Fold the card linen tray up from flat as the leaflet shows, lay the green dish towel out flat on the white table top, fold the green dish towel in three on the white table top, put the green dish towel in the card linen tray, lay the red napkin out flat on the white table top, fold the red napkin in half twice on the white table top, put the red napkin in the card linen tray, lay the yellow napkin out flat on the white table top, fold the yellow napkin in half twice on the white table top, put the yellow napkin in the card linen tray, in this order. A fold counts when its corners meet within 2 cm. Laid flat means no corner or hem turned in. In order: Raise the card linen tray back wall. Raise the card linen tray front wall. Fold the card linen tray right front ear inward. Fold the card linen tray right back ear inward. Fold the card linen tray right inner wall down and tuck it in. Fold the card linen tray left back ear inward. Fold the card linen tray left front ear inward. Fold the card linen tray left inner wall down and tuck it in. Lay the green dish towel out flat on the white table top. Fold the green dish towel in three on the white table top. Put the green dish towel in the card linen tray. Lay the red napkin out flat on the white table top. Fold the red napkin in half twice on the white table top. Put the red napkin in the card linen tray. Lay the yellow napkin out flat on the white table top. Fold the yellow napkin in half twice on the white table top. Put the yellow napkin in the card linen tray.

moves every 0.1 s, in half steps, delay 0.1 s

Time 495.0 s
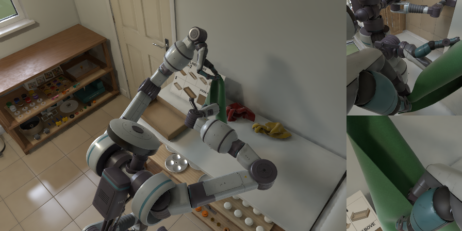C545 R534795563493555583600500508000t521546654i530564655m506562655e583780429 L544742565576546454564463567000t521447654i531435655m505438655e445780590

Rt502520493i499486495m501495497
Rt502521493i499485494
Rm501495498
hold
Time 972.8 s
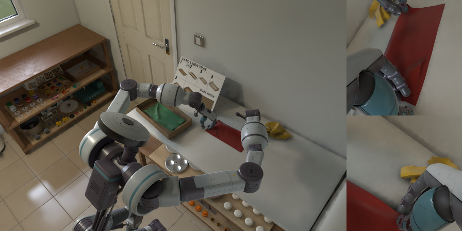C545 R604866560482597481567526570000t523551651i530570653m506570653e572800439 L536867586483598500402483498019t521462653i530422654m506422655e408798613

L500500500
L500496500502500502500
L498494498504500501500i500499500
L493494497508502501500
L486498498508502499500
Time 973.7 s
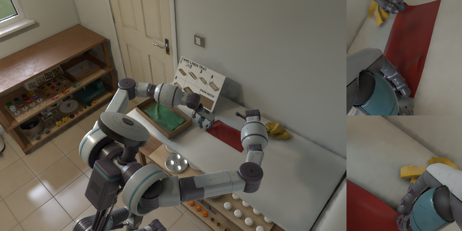C545 R604866560482597481567526570000t523551651i530570653m506570653e572800439 L531866586482598506402482498020t521462653i530422655m506422655e406796613

L490504500
L496504499e496494501
L498504498
L500504500
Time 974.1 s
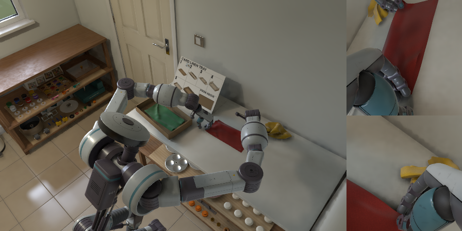C545 R604866560482597481567526570000t523551651i530570653m506570653e572800439 L530867586483598507402483498020t521462653i530422655m506422655e404796613

hold
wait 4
R500502502 L498498500
R501502504502500498500 L500494500t500501500i500499500m500499500
R501504504t499505498i499494498m500498499 L500488500
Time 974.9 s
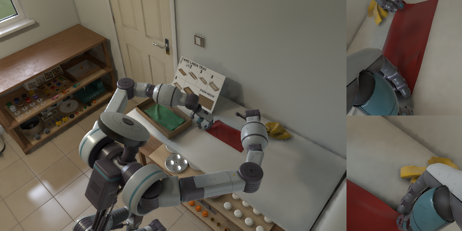C545 R604866560482597481567526570000t523551651i530570653m506570653e572800439 L530867586483598507402483498020t521462653i530422655m506422655e404795613

R503502504502500498500t499497501i499500500m500502500 L500484500498502500500i500499500m500499500
R505502503502500498500t498490502i500505501m500505501 L498482500498504498500t500501500
R505500503502500498500i500504501 L498484502497504496500t500502500i500499500m500499500
R503500504502500498500t499490502i501507501m500506501 L499484504497504496500i500499500
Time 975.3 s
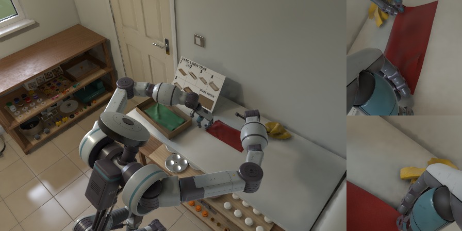C545 R605867561484597482567524570003t522548652i529571654m506572654e572801439 L530864586483598506401483500022t521463653i530421655m506421655e403794614

R503498504504500497500t500496500i500502500m500502500 L499484504495506497500i500499500m500498500
R503490506t500495500i500504500m500504500 L499486504495506495500i500499500
R503480504502500498500t500499500i500501500m500501500 L497486505495506495500t501501500i500498500m500498500
R500472502504500497500t500496500i500504500m500504500 L495488505495506497500
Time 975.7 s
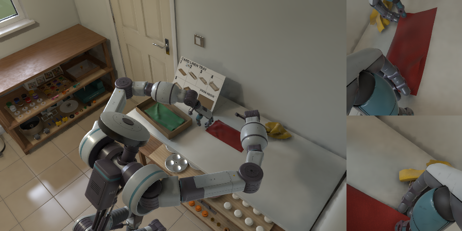C545 R606867562485598484568522570017t521539653i530577654m506577654e572801439 L530861587486599504401486504025t521465653i530420655m506419655e401795614

R500472498505500495500t500498500i500502500m500502500e502484486 L495488507497504496500t500502500m500499500
R501474496505500495500t500496500i500504500m500504500 L497490507497504496500i500499500m500499500
R499474494505500495500t500498500i500502500m500502500 L499492504497504496500i500499500m500499500
R497478494504500497500t500497500i500503500m500503500 L499498504497504496500t500501500i500499500m500499500
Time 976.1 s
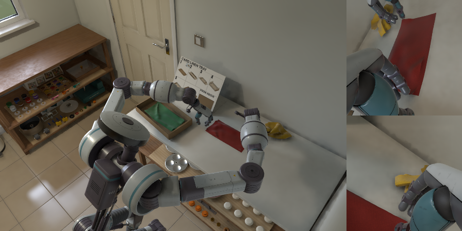C545 R606860562488598487568518571024t521536653i530580654m506580654e573798437 L529858588489599502401489507028t521466653i530418655m506418655e398795614

R497476496504500497500 L499496504498504498500
R498484500 L499496504498502498500
R500494500502500498500
hold
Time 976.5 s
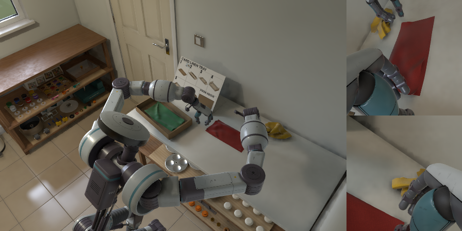C545 R605856561490599489568515571030t521533653i530583654m506583654e573797434 L529858589491600501401491510029t521467653i530417655m506417655e396795615

hold
L504504497502500502500
L507508495
L509510495503500504500
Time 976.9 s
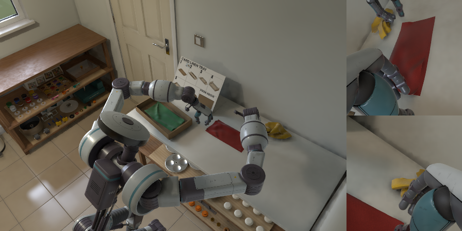C545 R605856561491599490568514572030t521533653i530583654m506583654e573797434 L529858589491600501401491510029t521467653i530417655m506417655e396795615

L511510494503500504500
L511510494505498503500
L509512495505498503500
L505514495505500503500
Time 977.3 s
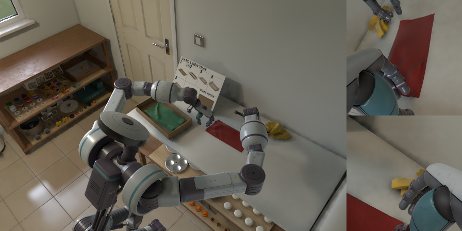C545 R605856561491599490568514572030t521533653i530583654m506583654e573797434 L531860588489599503401488509029t521467653i530417655m506417655e400796614

L504516497505500505500
L502518498505498505500
L500520498505498505500e512494498
L494518499505498503500
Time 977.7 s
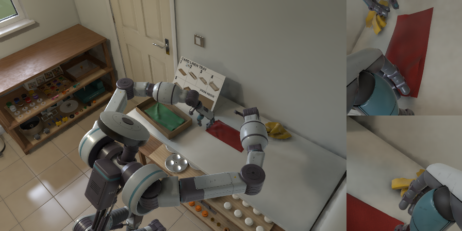C545 R605856561491599490568514572030t521533653i530583654m506583654e573797434 L532863587485599506401485508029t521467653i530417655m506417655e403796613

L491512497503498504500
L490508498
L492508499
L494510501
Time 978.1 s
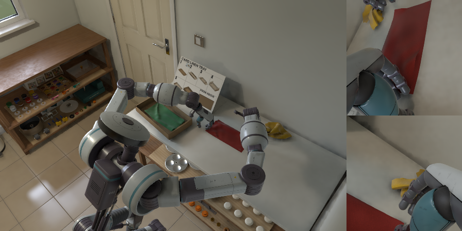C545 R605856561491599490568514572030t521533653i530583654m506583654e573797434 L530866587483598508402482507029t521467653i530417655m506417655e404795613

R500500500 L498510502
hold
L498508500i500499500
hold
hold
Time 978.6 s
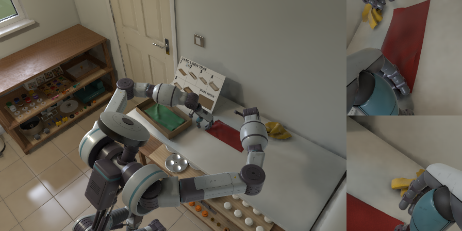C545 R605856561491599490569514572030t521533653i530583654m506583654e573797434 L529867587483598508402483507029t521467653i530418654m506417655e403796614

hold
Li500498501
hold
hold
L498508502
Li500497500
hold
hold
hold
Li501497501
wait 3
Li500497501
hold
Li500497502
hold
hold
Li500496501
hold
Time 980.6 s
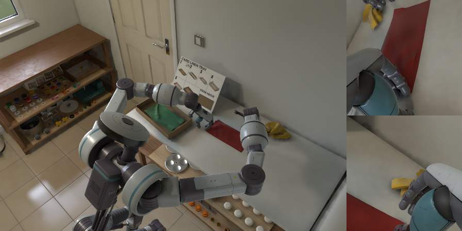C545 R605856561491599490568514572030t521533653i530583654m506583654e573797434 L529867587484598508402483507029t521467653i530418655m506417655e403796614

L498508500i500496500
L498500500
L498490502t500501500i500495500m500499500
L500480502498504500500
L502474502497506496500t500502500i500499500m500498500
L501474504495508495500i500502500m500499500
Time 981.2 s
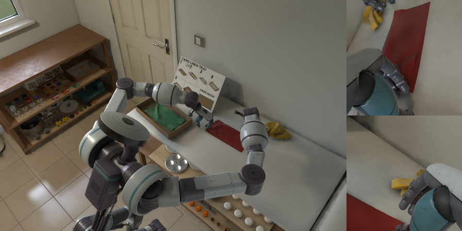C545 R605856561491599490568514572030t521533653i530583654m506583654e573797434 L529864587483598507402483508033t521468653i530413655m506416655e403795614

L501476506495510493500t500502500i500502499m500498500
L503478508495512493500m500499500e488496502
L505482509495512495500i500499500m500498500
L506484511493510495500m500499500
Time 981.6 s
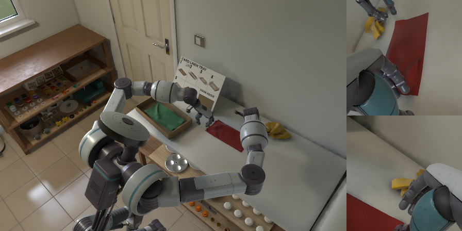C545 R605856561491599490568514572030t521533653i530583654m506583654e573797434 L530860588489599505402488516034t521469653i530415654m506414655e400795614

L506490511493508495500t500501500m500499500
L506494513495508495500
L505498509497508496500
L503500506498504498500
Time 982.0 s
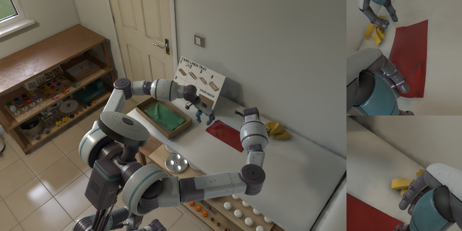C545 R605856561491599490568514572030t521533653i530583654m506583654e573797434 L531858590492600502403492523036t521470653i530414655m506413655e399796614

hold
hold
hold
R498498500500492500500t501498500i500502500m500502500 L494494503
R494496501502484500500 L488488504
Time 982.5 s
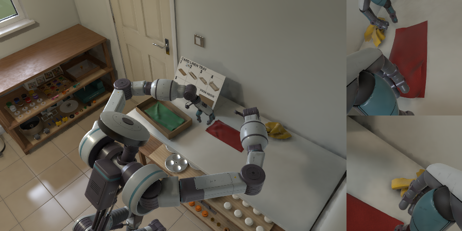C545 R605856561491599490568514572030t521533653i530583654m506583654e573797434 L532857591493600501403493524037t521470653i530414655m506413655e399797614

R492494499502478500500t500495500i500505500m500504500 L484482504500500498500
R491494497502478500500t500498500i500502500m500501500e502498488 L482482503i500501500m500501500
R490496498502476500500t500496500i500504500m500504500e502498488 L480484503e478490503
R488498500504476499500t500498500i500501500m500502500e502502488 L478486503
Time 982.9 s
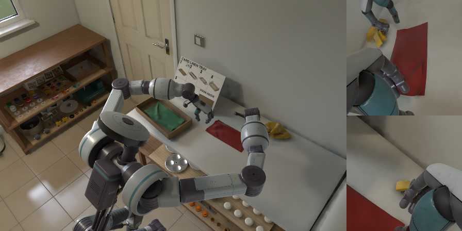C545 R604855561492599490558513580037t521529653i530587654m506587654e573797432 L529854591494600501403494524036t521470653i530414655m506413655e395796615

R488498502504474499500t500495500i500504500m500505500 L476484504500500498500t501499500
R486500502504472499500t500498500i500501500m500501500 L474484502m500501500
R486498502502470500500t500496500i500504500m500504500 L472482502
R484498502504468497500t500499500i500502500m500501500 L473480498498500498500t500499500i500501500
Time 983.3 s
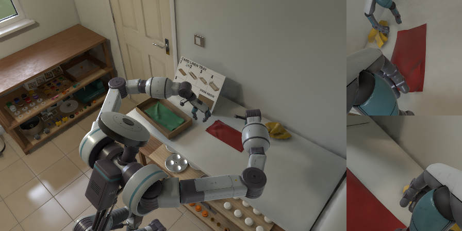C545 R602855561495599491542510590044t521526653i530590654m506590654e574798430 L524851592495600501403495524035t521470653i530414655m506414655e390795615

R484498502504468499500t500495500i500505500m500505500 L473480496t500498500i500503500m500501500
R480502501504466499500t500498500i500501500m500501500 L471482494t500499500i500501500
R478500503504464499500t500495500i500504500m500504500e498506500 L471482494500500498500
R478502503504462501500t500499500i500501500m500501500 L469482495
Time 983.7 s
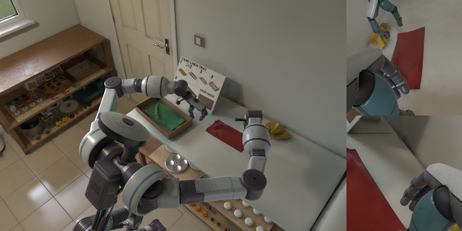C545 R598855562499600492520508598051t521522653i530594655m506594655e574801429 L518847591496600501403496524032t522468653i530416655m506416655e384794616

R476500504502462502500t500496500i500504500m500505500 L469482493500498498500
R474508502502462502500t501499500i500501500m500501500 L469488493t500499500i500501500
R474506504502464502500t501496500i500504500m500504500 L472488490498498498500
R474508504503464504500t500499500i500501500m500501500 L474488490
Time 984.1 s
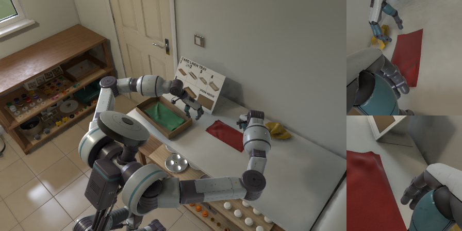C545 R593855563501600495493505600057t521519653i530597655m506597655e573803430 L512844590498600501403497523032t522468653i530416655m506416655e377792616

R473508506503464504500t500495500i500504500m500504500 L474490490
R473510508502464502500t500499500i500501500m500501500e497512521 L476490489500498500500m500501500
R475514506502466502500t500496500i500504500m500504500e497510521 L476492489500498498500
R475510506502468502500t500499500i500501500m500501500 L480492489500498498500
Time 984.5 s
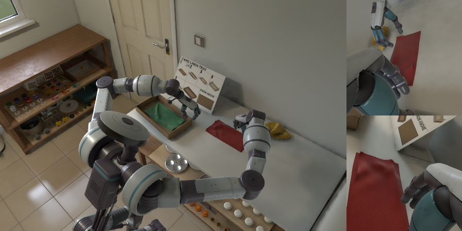C545 R588857564501600497467503594063t521516653i530600655m506600655e572807433 L507841588498600500402498522031t522468653i530417655m506416655e371792615

R476512504502470502500t500496500i500504500m500504500 L480490491
R478512503502470502500t500499500i500501500m500501500 L482494491
R480514503500472502500t500496500i500504500m500504500
R482514503500474500500t500499500i500501500m500501500
